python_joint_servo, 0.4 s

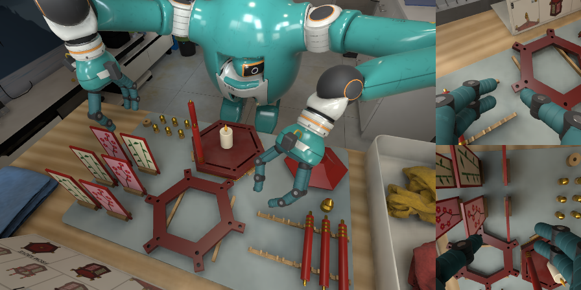R joints 128 63 -71 84 106 -106 -127, 552 -177 1018, -1 0 -100, -100 0 1, 60, tips 0 -39 145, 12 38 147, -12 38 147. L joints 103 84 -65 115 -104 53 -57, 608 185 937, 59 -34 -73, -51 -86 -1, 27, tips 0 23 145, 12 -21 146, -12 -22 147. Torso joints 362. Base. Camera 848 190 1340, -62 -27 -74, -33 94 -7
right.servo_j([2.235, 1.092, -1.239, 1.466, 1.845, -1.844, -2.221])
right.gripper.move(0.060)
right.move_thumb(0.000, -0.039, 0.145)
right.move_index(0.012, 0.038, 0.147)
right.move_middle(-0.012, 0.038, 0.147)
left.servo_j([1.793, 1.469, -1.134, 2.016, -1.820, 0.916, -0.986])
left.gripper.move(0.027)
left.move_thumb(0.000, 0.023, 0.145)
left.move_index(0.012, -0.021, 0.146)
left.move_middle(-0.012, -0.022, 0.147)
torso.move(0.362)
base.move(0.000, 0.000, 0.000)

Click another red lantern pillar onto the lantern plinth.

right.servo_j([2.246, 1.094, -1.242, 1.465, 1.849, -1.845, -2.221])
left.servo_j([1.763, 1.434, -1.040, 1.986, -1.748, 1.093, -0.993])
left.move_index(0.012, -0.021, 0.147)
torso.move(0.361)
